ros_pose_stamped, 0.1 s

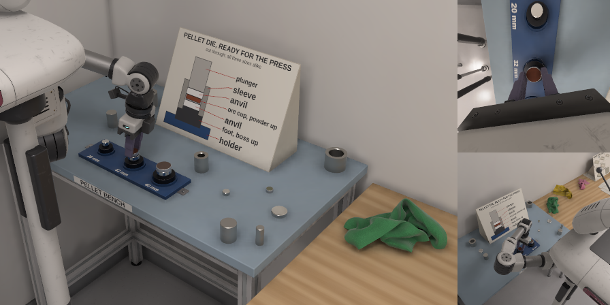R 553 53 64, -4 21 -98, 97 26 1, 30. Base. Camera -449 -1058 992, 66 52 -54, 62 -79 0
pose: {position: {x: 0.5528, y: 0.0527, z: 0.0639}, orientation: {x: -0.603, y: -0.790, z: -0.072, w: 0.083}}
gripper: {position: 0.0300}
base: {forward: 0.0000, left: 0.0000, turn_left: 0.000}

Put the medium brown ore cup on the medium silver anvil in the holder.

pose: {position: {x: 0.5528, y: 0.0527, z: 0.0589}, orientation: {x: -0.603, y: -0.790, z: -0.072, w: 0.082}}
gripper: {position: 0.0450}
